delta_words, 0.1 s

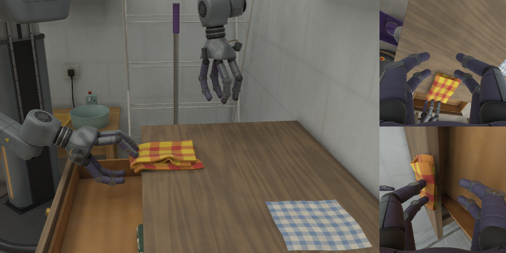R -179 546 1050, 88 47 10, -47 88 -5, 72, tips 22 -45 176, 22 46 176, -22 46 176, -22 -46 176. L 105 381 1199, 13 99 -11, 52 -16 -84, 57, tips 22 38 176, 22 -38 176, -22 -38 176, -22 39 176. Camera 1314, 1 38 93, 100 -1 0

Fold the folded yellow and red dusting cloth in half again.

R near 5t500500501i500500500m500500500r500500500 L right 0 open 1t500501500i500500500m500500500r500500500
